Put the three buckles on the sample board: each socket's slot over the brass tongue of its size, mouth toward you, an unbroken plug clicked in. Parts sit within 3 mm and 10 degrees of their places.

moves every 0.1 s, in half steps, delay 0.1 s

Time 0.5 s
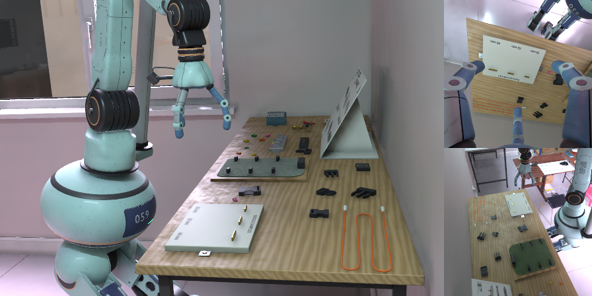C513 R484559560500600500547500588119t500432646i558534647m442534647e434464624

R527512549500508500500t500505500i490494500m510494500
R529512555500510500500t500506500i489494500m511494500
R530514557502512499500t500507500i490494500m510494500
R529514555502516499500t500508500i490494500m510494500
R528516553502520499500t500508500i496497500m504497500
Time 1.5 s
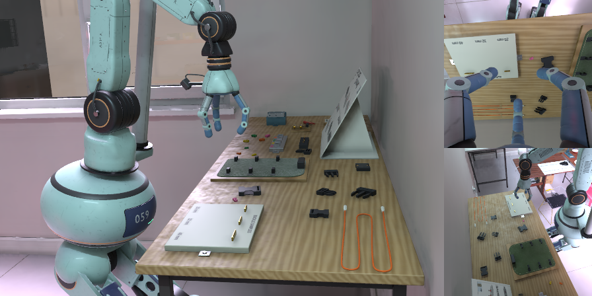C513 R499568589500600500574500567071t500455647i537522646m463522646e431464624

R524524544500528500500t500506499i493496499m507496499
R521524543502530499500t500500501i506503501m494503501
R520526541502532499500t500494501
R519528539501532497500
R519530538501530497500
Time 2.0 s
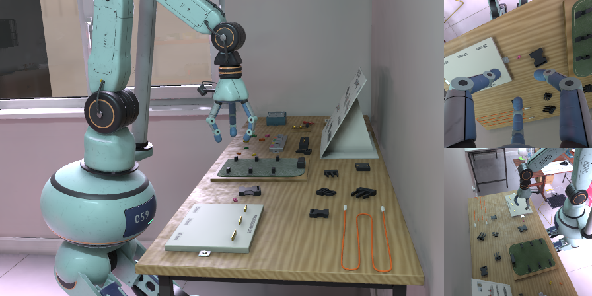C513 R505575601500600499591500542069t500457647i536521646m464521646e435465621

R519532533502530499500
R519536531502532499500
R519542529500530500500
R517546530500528500500
R516550528502528499500
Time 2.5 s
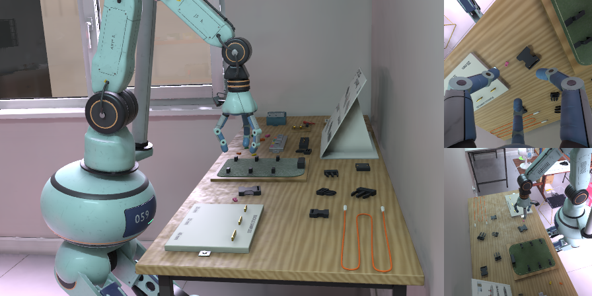C513 R510586610499600499599501514071t500456646i537521647m463521647e445467620

R512552525502526499500
R510550520500520500500
R507544514499512498500
R505536511501506497500
R504528507
